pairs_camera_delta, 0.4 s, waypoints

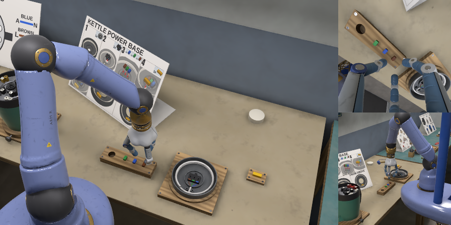R -82 135 1262, -1 66 75, 99 10 -8, 40, tips 0 -28 147, 24 14 147, -24 14 147. Base. Camera 1117, 1 -67 -74

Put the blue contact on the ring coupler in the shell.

position x=-35 y=-4 z=+12 rotation rx=-0.6 ry=+7.5 rz=+8.6 grip=+1 thumb thumb_x=+0 thumb_y=+1 thumb_z=-1 index index_x=+0 index_y=+0 index_z=+0 middle middle_x=+0 middle_y=+0 middle_z=+0
